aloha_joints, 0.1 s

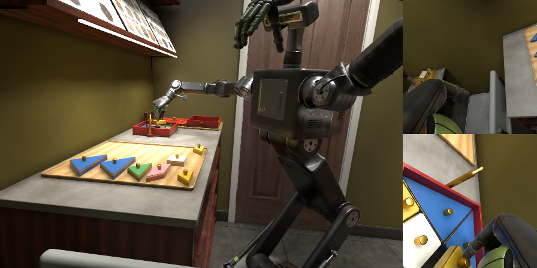R joints 132 98 -128 57 115 -62 -82, 362 -730 945, 17 -29 -94, 87 48 1, 3, tips 15 33 124, 16 56 126, 7 45 63, -10 42 56, -22 41 51. L joints 7 130 38 113 122 -78 43, 342 253 1276, 0 0 -100, -100 0 0, 96, tips 15 12 123, 21 -106 124, 4 -106 125, -13 -107 122, -28 -104 102. Torso joints 405. Base. Camera 705 789 1196, -38 -90 -22, -93 38 4
[0.125, 2.267, 0.661, 1.980, 2.128, -1.362, 0.752, 1.00, 0.015, 0.012, 0.123, 0.021, -0.106, 0.124, 0.004, -0.106, 0.125, -0.013, -0.107, 0.122, -0.028, -0.104, 0.102, 2.307, 1.704, -2.241, 0.996, 2.010, -1.074, -1.440, 0.03, 0.015, 0.033, 0.124, 0.016, 0.056, 0.126, 0.007, 0.045, 0.063, -0.010, 0.042, 0.056, -0.022, 0.041, 0.051, 0.405, 0.000, 0.000, 0.000]

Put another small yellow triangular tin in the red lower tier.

[0.125, 2.268, 0.661, 1.979, 2.129, -1.362, 0.752, 1.00, 0.015, 0.012, 0.123, 0.021, -0.106, 0.124, 0.004, -0.106, 0.125, -0.013, -0.107, 0.122, -0.028, -0.104, 0.102, 2.309, 1.701, -2.244, 0.992, 2.016, -1.076, -1.446, 0.00, 0.016, 0.045, 0.121, 0.018, 0.045, 0.121, 0.007, 0.045, 0.063, -0.011, 0.042, 0.056, -0.021, 0.041, 0.052, 0.405, 0.000, 0.000, 0.000]
